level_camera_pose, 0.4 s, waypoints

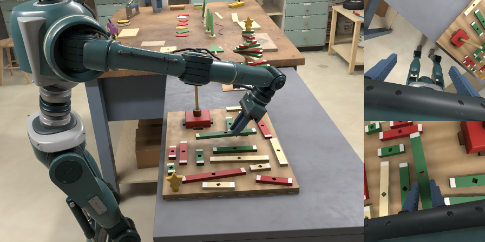R 133 640 1132, -57 82 -4, -7 0 100, 23. L -125 278 1481, 0 100 0, 44 0 -90, 110. Base. Camera 708, -3 47 88, 100 7 0
R533660533443582496493500600023 L469569620500600500544500410110 B500500500

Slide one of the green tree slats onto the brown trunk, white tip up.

R536651537443581513522500598013 B499500500
